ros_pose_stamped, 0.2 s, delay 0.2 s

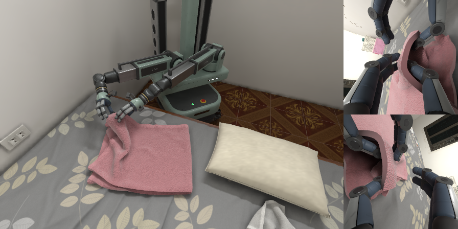R 401 -673 122, 95 -2 -32, 29 -42 86, 47, tips 0 -32 145, 12 32 147, -12 33 146. L 423 -623 118, 32 -91 -25, -41 10 -91, 0, tips 0 10 146, 12 -8 147, -12 -6 148. Camera 1068 -612 775, -63 28 -73, 39 92 1
right_pose: {position: {x: 0.4006, y: -0.6733, z: 0.1219}, orientation: {x: 0.688, y: 0.434, z: 0.487, w: 0.319}}
right_gripper: {position: 0.0473}
right_thumb: {thumb_x: 0.0000, thumb_y: -0.0319, thumb_z: 0.1452}
right_index: {index_x: 0.0115, index_y: 0.0324, index_z: 0.1465}
right_middle: {middle_x: -0.0115, middle_y: 0.0325, middle_z: 0.1464}
left_pose: {position: {x: 0.4225, y: -0.6228, z: 0.1181}, orientation: {x: 0.271, y: -0.742, z: 0.613, w: 0.005}}
left_gripper: {position: 0.0000}
left_thumb: {thumb_x: 0.0000, thumb_y: 0.0100, thumb_z: 0.1460}
left_index: {index_x: 0.0115, index_y: -0.0079, index_z: 0.1470}
left_middle: {middle_x: -0.0115, middle_y: -0.0057, middle_z: 0.1478}

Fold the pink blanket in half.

right_pose: {position: {x: 0.3958, y: -0.6750, z: 0.1252}, orientation: {x: 0.660, y: 0.471, z: 0.470, w: 0.350}}
right_gripper: {position: 0.0389}
right_thumb: {thumb_x: 0.0000, thumb_y: -0.0257, thumb_z: 0.1447}
right_index: {index_x: 0.0115, index_y: 0.0274, index_z: 0.1465}
right_middle: {middle_x: -0.0115, middle_y: 0.0273, middle_z: 0.1459}
left_pose: {position: {x: 0.4225, y: -0.6224, z: 0.1164}, orientation: {x: 0.241, y: -0.752, z: 0.613, w: -0.019}}
left_thumb: {thumb_x: 0.0000, thumb_y: -0.0196, thumb_z: 0.1278}
left_index: {index_x: 0.0115, index_y: 0.0165, index_z: 0.1343}
left_middle: {middle_x: -0.0115, middle_y: 0.0200, middle_z: 0.1334}
